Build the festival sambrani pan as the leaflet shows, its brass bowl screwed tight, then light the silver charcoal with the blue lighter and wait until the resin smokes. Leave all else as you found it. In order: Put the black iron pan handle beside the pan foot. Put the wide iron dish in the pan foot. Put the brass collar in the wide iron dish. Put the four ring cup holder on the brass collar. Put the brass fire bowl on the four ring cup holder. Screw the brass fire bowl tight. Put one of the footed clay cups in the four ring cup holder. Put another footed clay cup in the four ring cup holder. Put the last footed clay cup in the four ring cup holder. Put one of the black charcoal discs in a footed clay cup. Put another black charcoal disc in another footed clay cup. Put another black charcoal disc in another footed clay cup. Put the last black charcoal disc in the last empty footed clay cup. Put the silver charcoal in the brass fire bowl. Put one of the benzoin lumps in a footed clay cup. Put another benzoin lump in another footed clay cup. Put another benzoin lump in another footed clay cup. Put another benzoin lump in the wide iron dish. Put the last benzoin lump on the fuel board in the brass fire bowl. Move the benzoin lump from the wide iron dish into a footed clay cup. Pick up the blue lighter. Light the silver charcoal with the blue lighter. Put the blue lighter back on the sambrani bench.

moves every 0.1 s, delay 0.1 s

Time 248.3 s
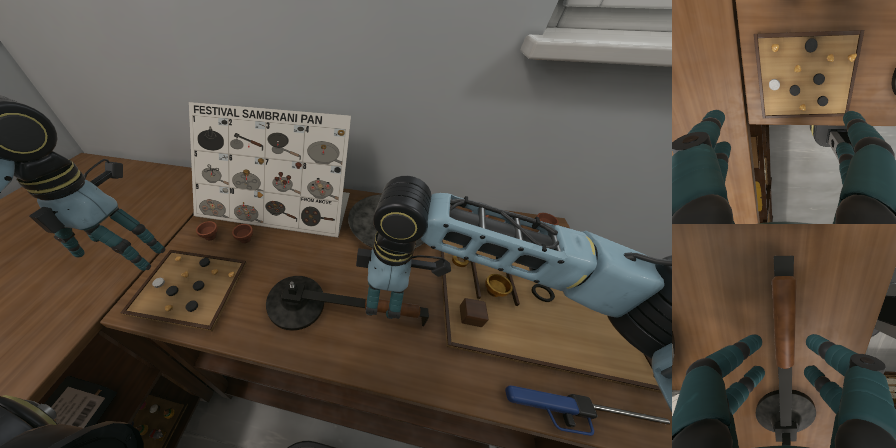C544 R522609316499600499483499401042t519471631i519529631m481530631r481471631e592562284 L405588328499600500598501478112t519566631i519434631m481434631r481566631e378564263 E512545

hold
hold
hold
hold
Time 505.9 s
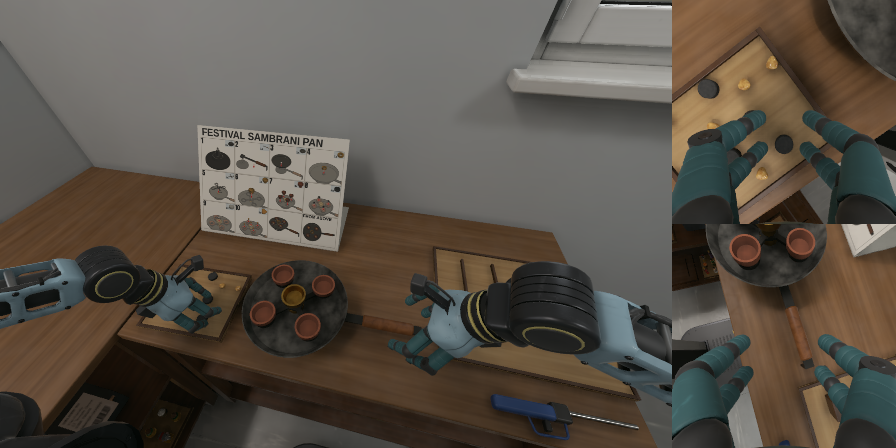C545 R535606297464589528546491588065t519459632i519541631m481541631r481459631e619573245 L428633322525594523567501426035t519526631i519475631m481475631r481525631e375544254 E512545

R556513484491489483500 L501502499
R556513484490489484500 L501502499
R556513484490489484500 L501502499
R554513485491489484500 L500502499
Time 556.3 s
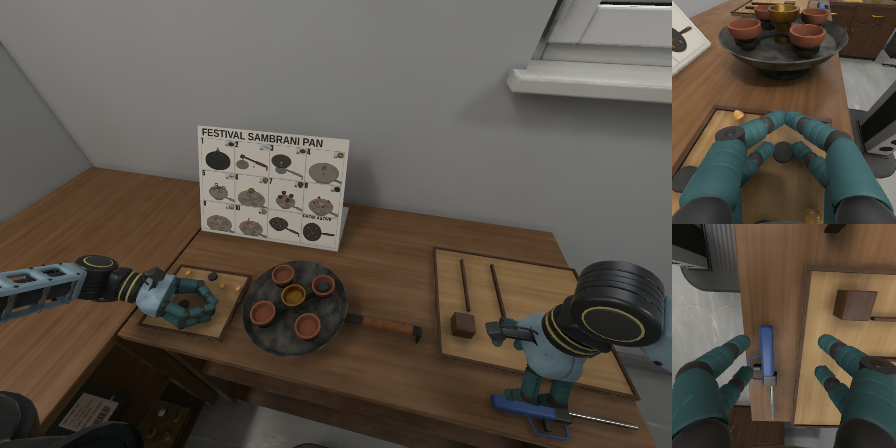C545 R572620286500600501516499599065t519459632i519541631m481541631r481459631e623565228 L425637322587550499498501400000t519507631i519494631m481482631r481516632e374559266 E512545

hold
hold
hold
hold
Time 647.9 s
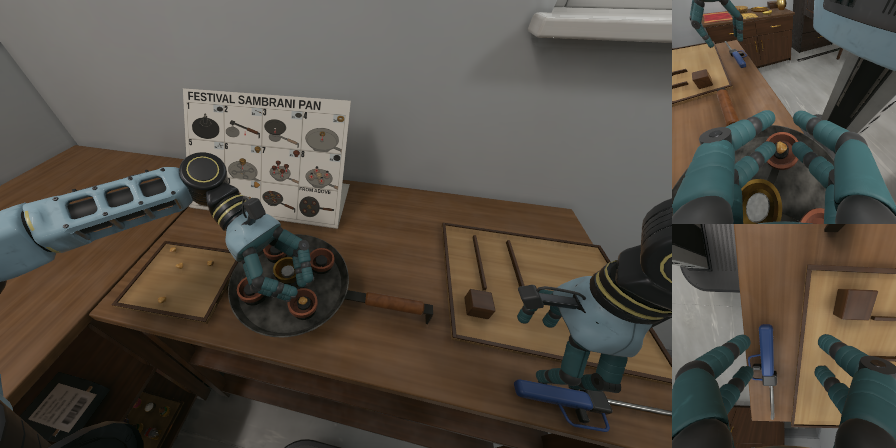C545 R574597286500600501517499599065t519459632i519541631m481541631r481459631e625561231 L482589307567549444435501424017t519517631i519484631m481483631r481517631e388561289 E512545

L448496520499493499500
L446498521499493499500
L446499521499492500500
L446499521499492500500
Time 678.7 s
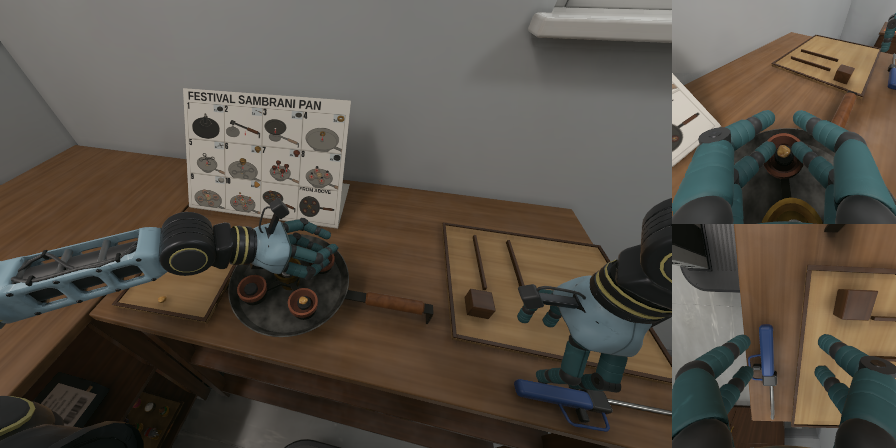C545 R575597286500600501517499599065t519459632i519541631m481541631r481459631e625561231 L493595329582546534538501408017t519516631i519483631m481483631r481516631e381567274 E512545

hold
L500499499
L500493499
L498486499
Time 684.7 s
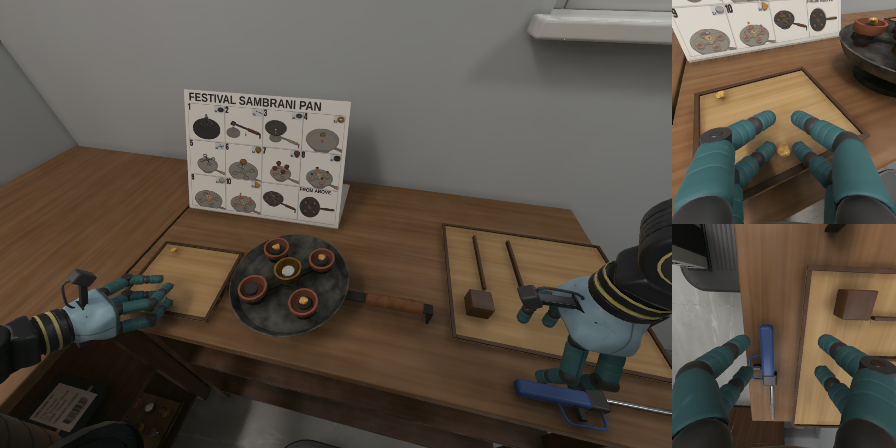C545 R575597286500600501517499599065t519459632i519541631m481541631r481459631e625561232 L413615318548549573583501444012t519513631i519485631m481485631r481516631e384555210 E512545

L500500499t500494500i500505500m500505500r500494500
Lt500494500i500505500m500503500r500496500
Lt500495499i500505500m500501499r500499499
Lt500497500i500505500
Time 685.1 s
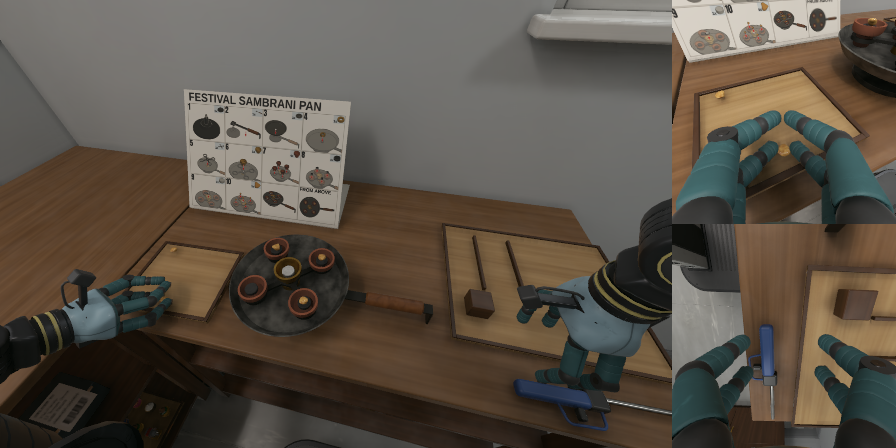C545 R575597286500600501517499599065t519459632i519541631m481541631r481459631e625561232 L413615318548549573583501444000t519507631i519490631m481486632r481514632e384554210 E512545

Lt500498500i500505500
Lt500497499i500504498m500507498r500492498
Lt500497498r500492498
Lt500496498r500492498
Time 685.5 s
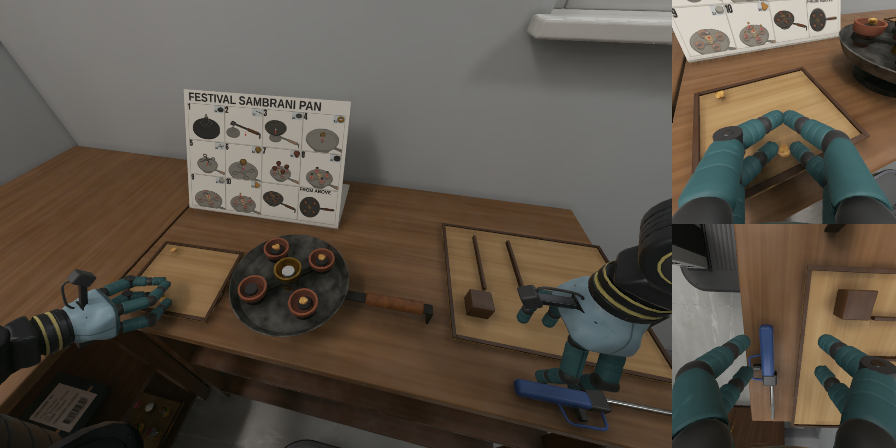C545 R575597286500600501517499599065t519459632i519541631m481541631r481459631e625561231 L413615318548549573583501444000t519505632i519492632m481487631r481514632e384554209 E512545

Li500504498
Lt500497499
hold
hold
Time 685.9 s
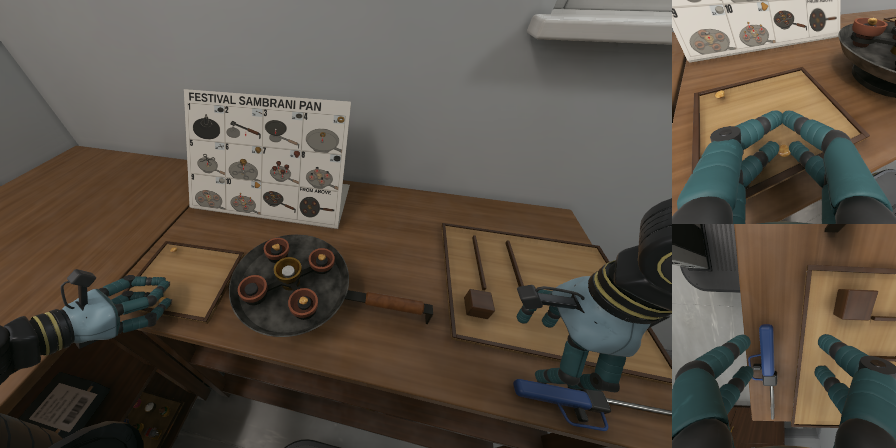C545 R575597286500600501517499599065t519459632i519541631m481541631r481459631e625561232 L413615318548549573583501444000t519505631i519492631m481487631r481513632e384554209 E512545

hold
hold
hold
hold
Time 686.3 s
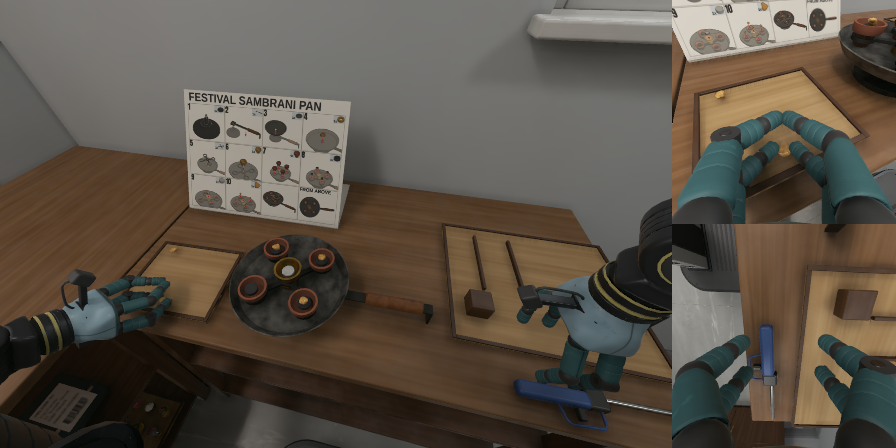C545 R575597286500600501517499599065t519459632i519541631m481541631r481459631e625561232 L413615318548549573583501444000t519505631i519492631m481487631r481513632e384554209 E512545

L500499500
L500498500t500498499i500504499
L500496500
L500495500
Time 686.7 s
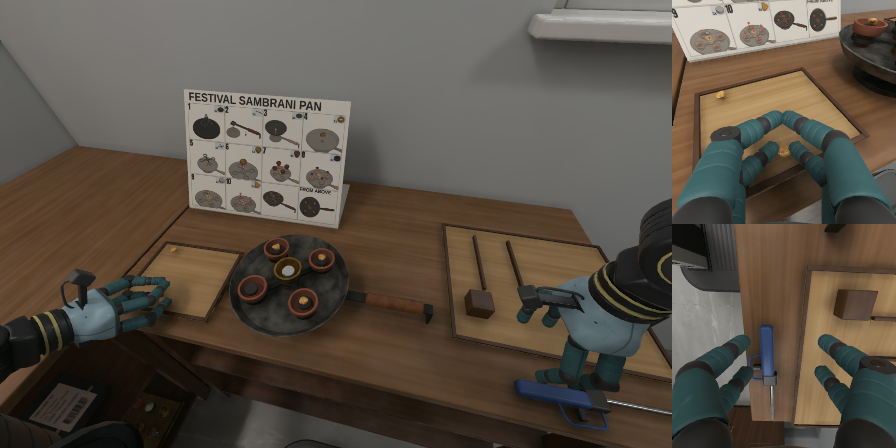C545 R575597286500600501517499599065t519459632i519541631m481541631r481459631e625561231 L413614318548549573583501444000t519505631i519492631m481487631r481513632e384554209 E512545

L500494499i500503498
hold
L500497499
hold
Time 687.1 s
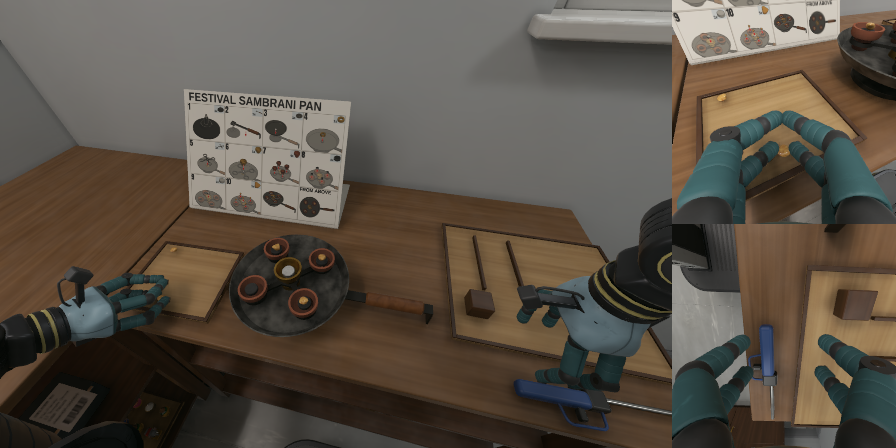C545 R575597286500600501517499599065t519459632i519541631m481541631r481459631e625561231 L413613318548549573583501444000t519505631i519492631m481487631r481513632e385553209 E512545

Lr500494498
hold
Lm500505498
hold
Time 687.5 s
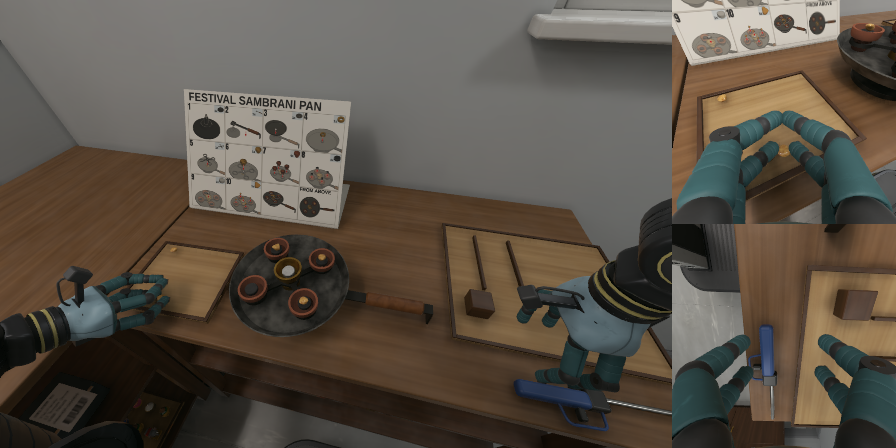C545 R575597286500600501517499599065t519459632i519541631m481541631r481459631e625561231 L413613318548549573583501444000t519505631i519492631m481487631r481513632e385553209 E512545

hold
hold
hold
hold
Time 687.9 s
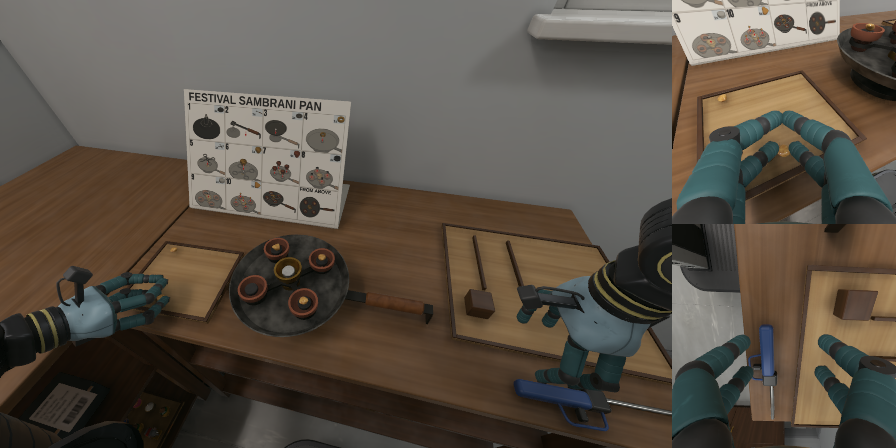C545 R575597286500600501517499599065t519459632i519541631m481541631r481459631e625561231 L413613318548549573583501444000t519505631i519492631m481487631r481513632e385553209 E512545

hold
hold
hold
hold
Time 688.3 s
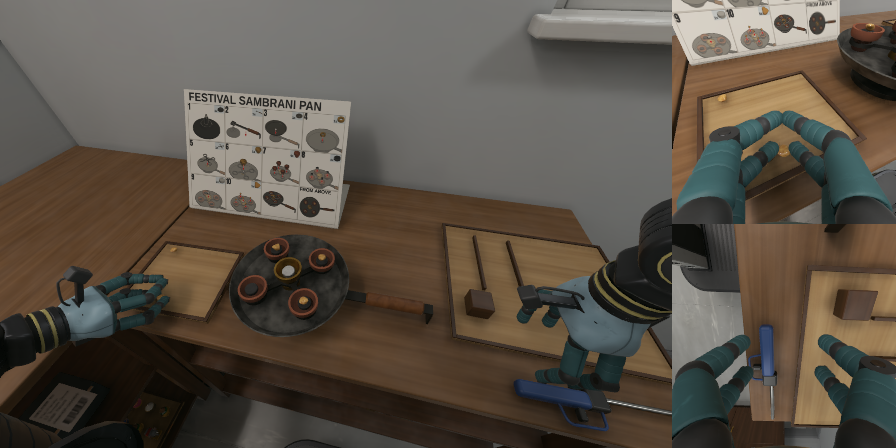C545 R575597286500600501517499599065t519459632i519541631m481541631r481459631e625561231 L413613318548549573583501444000t519505631i519492631m481487631r481513632e385553209 E512545

hold
hold
L501496500
L503491500500502500500
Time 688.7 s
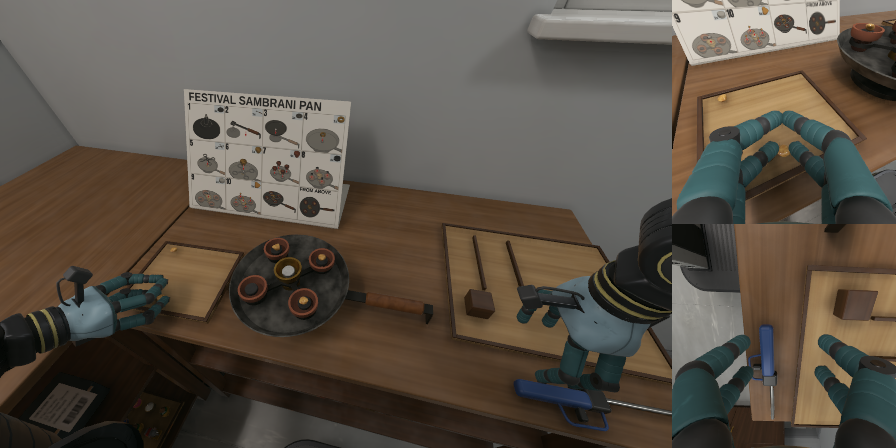C545 R575597286500600501517499599065t519459632i519541631m481541631r481459631e625561231 L413613318548549573583501444000t519505631i519492631m481487631r481513632e385553209 E512545

L506484500500503500500
L509477500500505500500
L512469500501506500500
L515463500501508500500
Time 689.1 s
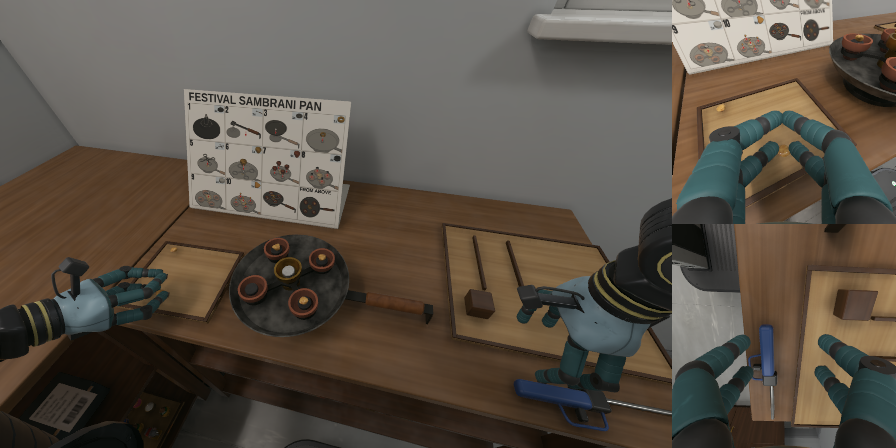C545 R575597286500600501517499599065t519459632i519541631m481541631r481459631e625561231 L415607318551549571581501441000t519505631i519492631m481487631r481513632e385551209 E512545

L519461500501509500500
L523462500500511500500
L527469501500514500500
L531476502500518500500
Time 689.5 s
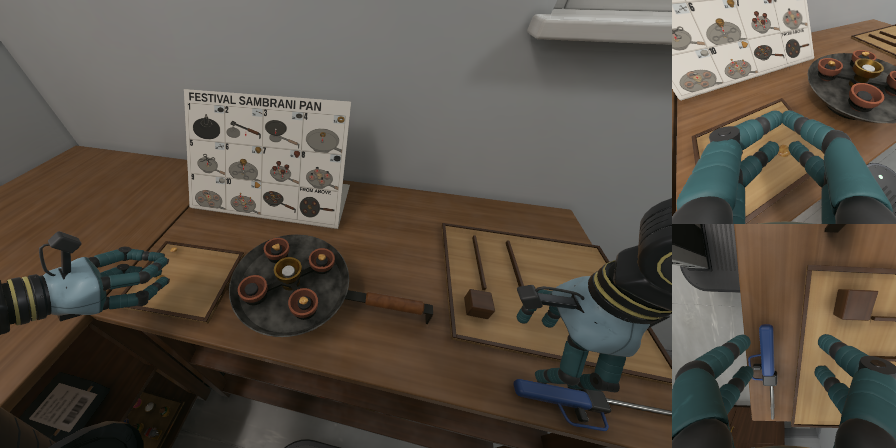C545 R575597286500600501517499599065t519459632i519541631m481541631r481459631e625561232 L422595318558549565574501433000t519505631i519492631m481487631r481513632e385546209 E512545

L535482502501520499500
L538486502501521499500
L540488502501521499500
L541489502500521500500
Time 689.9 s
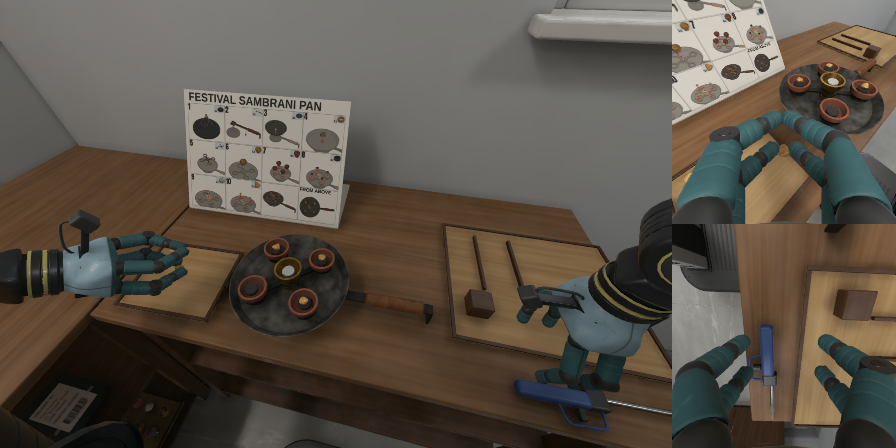C545 R575597286500600501517499599065t519459632i519541631m481541631r481459631e625561231 L435589319572549549555501417000t519505631i519492631m481487631r481513632e380547219 E512545

L543490502500521500500
L545492502500520500500
L547495503500519499500
L548498503500518499500
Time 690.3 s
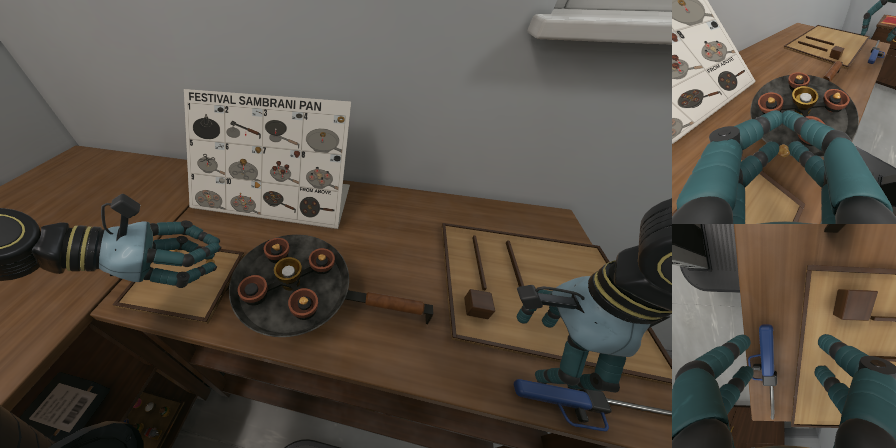C545 R575597286500600501517499599065t519459632i519541631m481541631r481459631e625561231 L448586319580549533537501407000t519505631i519492631m481487631r481513632e376548229 E512545

L548500503501518499500
L548502502501517499500
L547501502500516500500r500494498
L544501502500515500500
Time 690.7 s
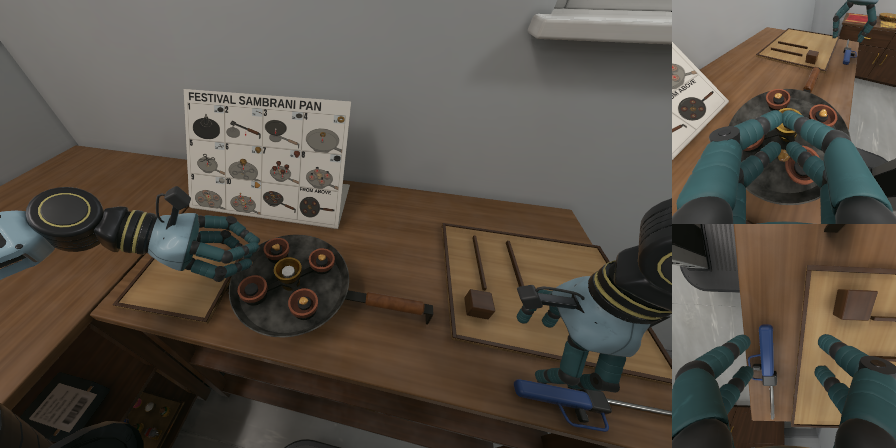C545 R575597286500600501517499599065t519459632i519541631m481541631r481459631e625561231 L464586320586549516518501402000t519505631i519492631m481490630r481509631e374550247 E512545

L539502502500513500500
L531504501501511500500m500501500
L521509500501507500500
L511512499
